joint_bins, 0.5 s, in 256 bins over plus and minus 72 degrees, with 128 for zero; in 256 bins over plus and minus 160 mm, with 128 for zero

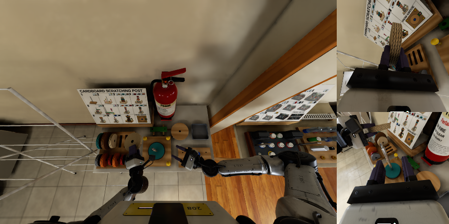R joints 33 51 -105 133 -56 -31 86, 233 -43 282, 42 86 -28, 90 -44 0, 42. L joints -30 28 -45 131 -75 -70 6, 251 187 269, 91 30 -29, -19 -32 -93, 17. Torso joints 538. Base. Head 0 69. Camera 216 0 913, 36 0 -93, 0 -100 0

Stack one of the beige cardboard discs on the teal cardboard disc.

128 128 128 128 128 128 128 114 129 132 115 122 96 133 125 31 127 128 128 128 128 128
